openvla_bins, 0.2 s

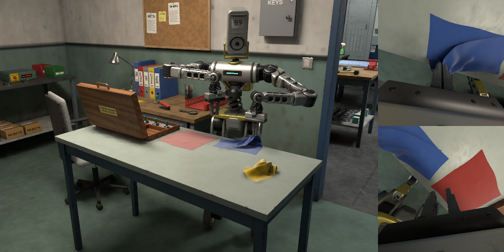R 147 -73 1897, 1 95 30, -90 14 -42, 24. L 366 42 1832, 1 95 31, -84 -16 51, 2. Base. Camera 680, -1 -95 -30

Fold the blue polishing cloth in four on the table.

128 128 128 128 128 128 55 126 134 116 128 126 127 11 128 128 128
